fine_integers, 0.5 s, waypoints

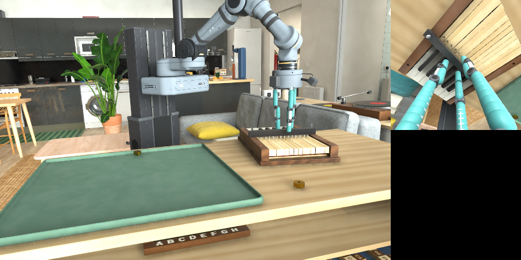R 641 40 84, 0 0 -100, 75 -66 0, 40. Base. Camera 1149 -894 303, -71 68 -21, 70 72 -4
64065,4021,8448,28578,12995,45,3970,0,0,0

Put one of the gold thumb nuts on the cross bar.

62281,1628,11473,27712,14830,-77,3971,-2,-3,-2
